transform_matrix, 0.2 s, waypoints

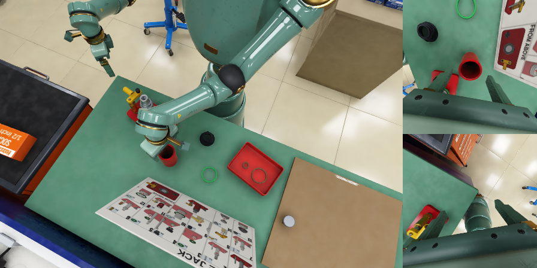R 390 -310 132, 0 0 -100, -60 -80 0, 110. L 539 90 132, 0 0 -100, 100 -5 0, 78. Base. Camera 660 321 853, -30 -21 -93, -58 81 1
right matrix: 0.798 -0.602 -0.002 0.390 -0.602 -0.798 -0.001 -0.310 -0.001 0.002 -1.000 0.132; gripper: 0.110
left matrix: 0.052 0.999 -0.001 0.539 0.999 -0.052 0.001 0.090 0.001 -0.001 -1.000 0.132; gripper: 0.078
base: 0.000 0.000 0.000

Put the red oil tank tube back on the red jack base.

right matrix: 0.799 -0.602 -0.002 0.390 -0.602 -0.799 -0.002 -0.310 -0.001 0.003 -1.000 0.132
left matrix: 0.052 0.999 -0.001 0.539 0.999 -0.052 0.001 0.090 0.001 -0.001 -1.000 0.122
